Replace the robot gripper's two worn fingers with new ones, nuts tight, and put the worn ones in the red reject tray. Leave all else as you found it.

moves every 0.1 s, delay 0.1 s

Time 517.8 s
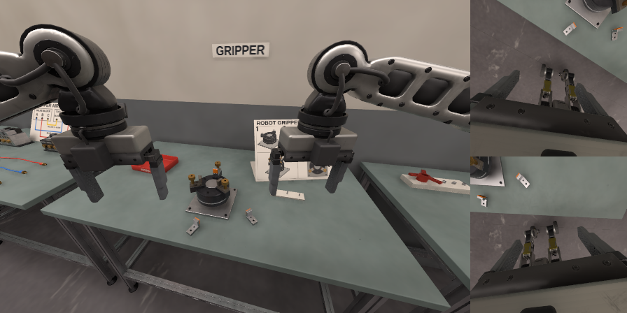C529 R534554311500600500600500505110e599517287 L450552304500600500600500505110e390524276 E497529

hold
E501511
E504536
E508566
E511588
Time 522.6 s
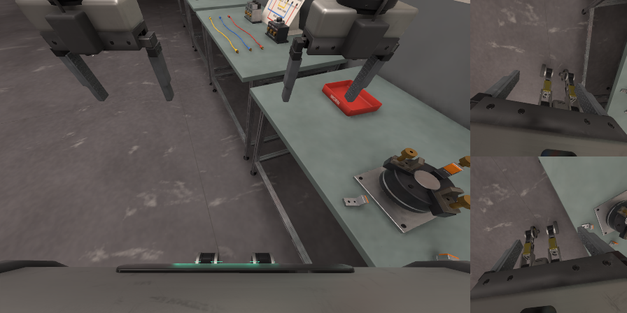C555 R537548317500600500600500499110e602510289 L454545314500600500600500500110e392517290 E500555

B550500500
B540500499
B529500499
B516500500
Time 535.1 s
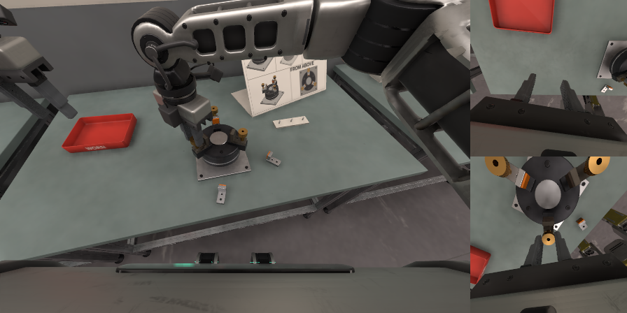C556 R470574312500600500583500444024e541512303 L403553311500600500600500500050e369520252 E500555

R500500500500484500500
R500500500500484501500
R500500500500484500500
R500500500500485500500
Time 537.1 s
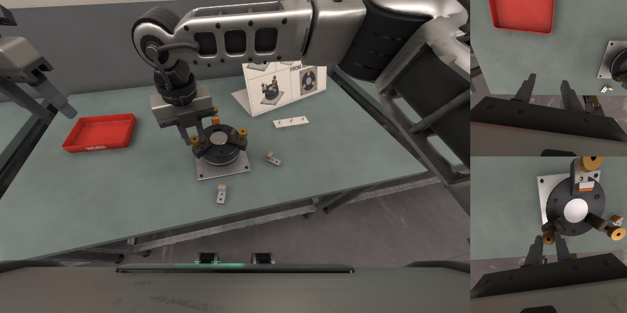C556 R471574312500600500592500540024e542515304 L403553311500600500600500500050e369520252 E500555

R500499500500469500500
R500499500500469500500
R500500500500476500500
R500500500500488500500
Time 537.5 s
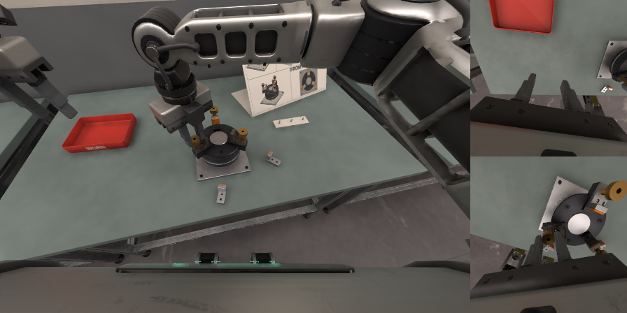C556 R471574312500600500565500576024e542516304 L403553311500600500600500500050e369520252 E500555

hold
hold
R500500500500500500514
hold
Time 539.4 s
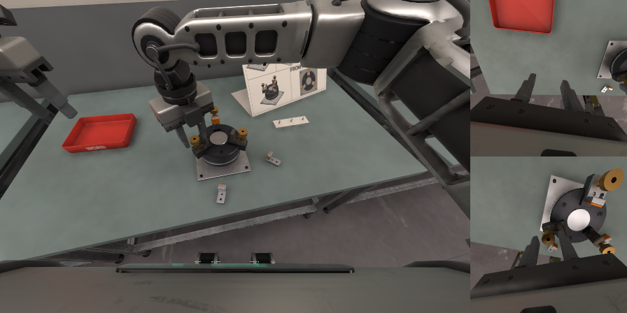C556 R471574312500600500585500553038e542516304 L403553311500600500600500500050e369520252 E500555

R499500500500531500500
R499500500500531500500
R500500500500531500500
R500500500500531500500
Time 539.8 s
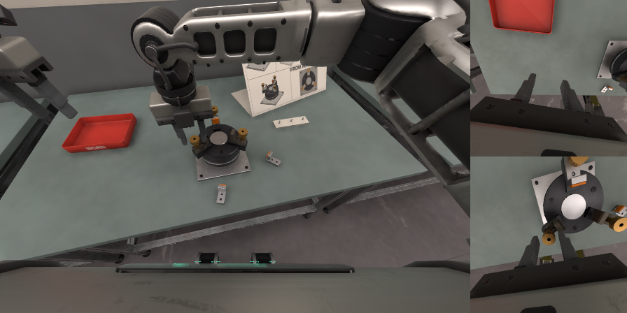C556 R470574312500600500599500515038e542515304 L403553311500600500600500500050e369520252 E500555

R500500500500531500500
R500500500500531500500
R501500500500531500500
R501500500500531500500
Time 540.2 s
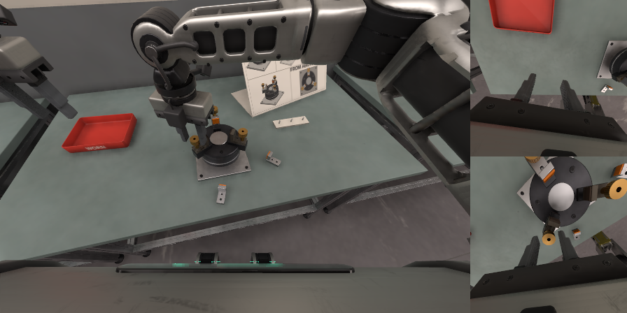C556 R470574312500600500593500464038e542514304 L403553311500600500600500500050e369520252 E500555

R500500500500532500500
R500500500500532500500
R500500500500531500500
R500500500500531500500
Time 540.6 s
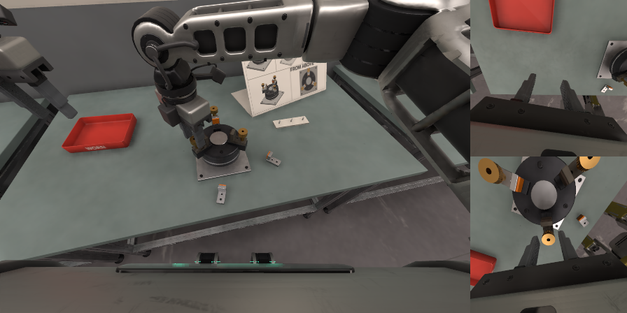C556 R470574312500600500571500429038e542514303 L403553311500600500600500500050e369520252 E500555

R500500500500531500500
R500500500500531500500
R500500500500531500500
R500500500500531500500
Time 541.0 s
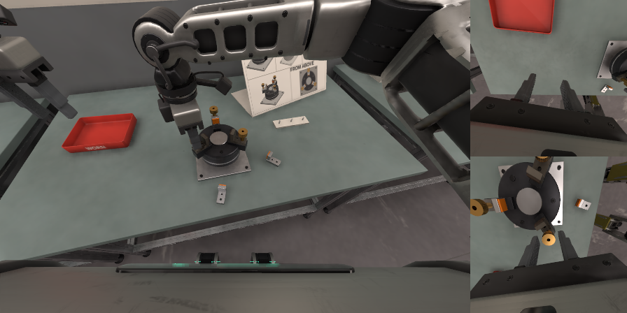C556 R471574312500600500532500405038e542512303 L403553311500600500600500500050e369520252 E500555

R500500500501531500500
R500500500501531500500
R500500500500531500500
R500500500500531500500
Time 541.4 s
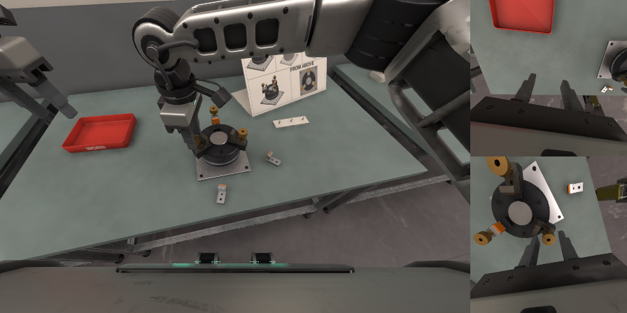C556 R470574312500600500486500401038e542511303 L403553311500600500600500500050e369520252 E500555

R499500500500531500500
R499500500500524500500
R500500500500512500500
hold
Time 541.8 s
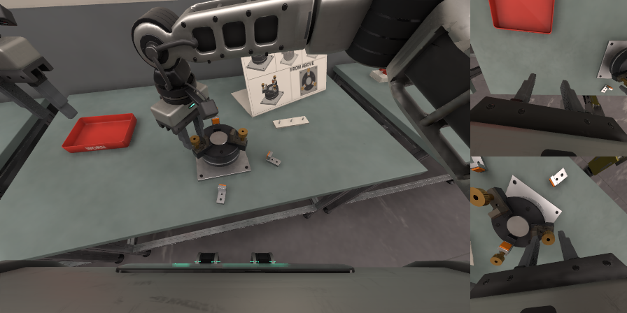C556 R470574312500600500444500417038e541510303 L403553311500600500600500500050e369520252 E500555

hold
hold
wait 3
R500500501500500500496
hold
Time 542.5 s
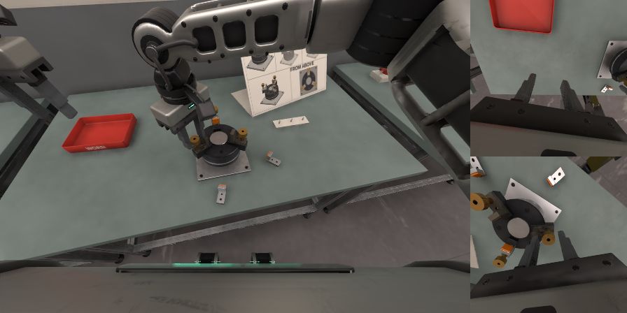C556 R470574312500600500444500417034e541510303 L403553311500600500600500500050e369520252 E500555

R500500500500500500496
hold
R500500500500500500496
hold
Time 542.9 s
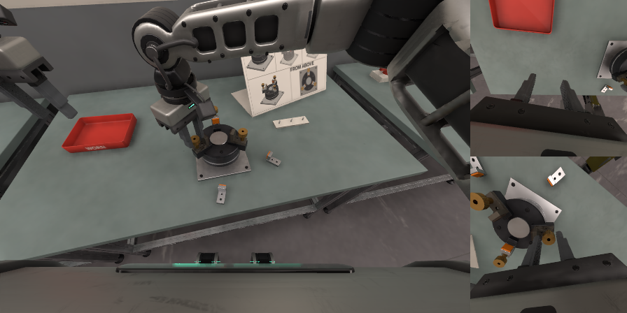C556 R470574312500600500444500417026e541510303 L403553311500600500600500500050e369520252 E500555

R500500500500500500496
hold
R501500500500500500496
hold
R500500500500500500496
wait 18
R500500500500491500500
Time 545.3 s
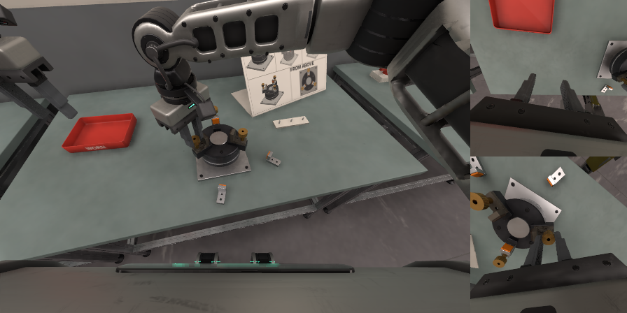C556 R470574312500600500444500417024e541510303 L403553311500600500600500500050e369520252 E500555

R500500500500475500500
R500500500500464500500
R500500500500460500500
R500500500500460500500
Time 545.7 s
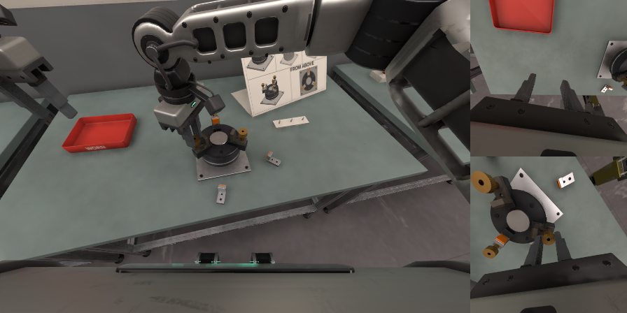C556 R470574312500600500472500404024e541511303 L403553311500600500600500500050e369520252 E500555

R500500500500460500500
R500500500500460500500
R501500500500460500500
R501500500500460500500
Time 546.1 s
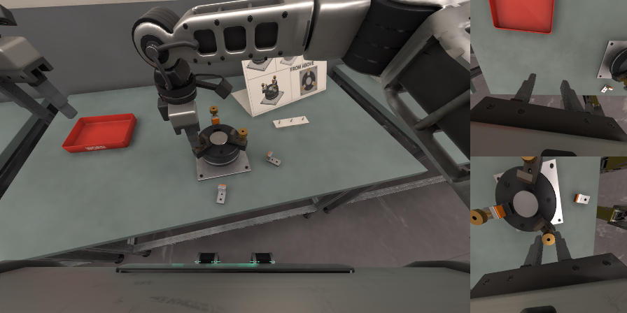C556 R470574312500600500531500405024e542513303 L403553311500600500600500500050e369520252 E500555

R501500500500459500500
R500500500500459500500
R500500500500460500500
R500500500500460500500
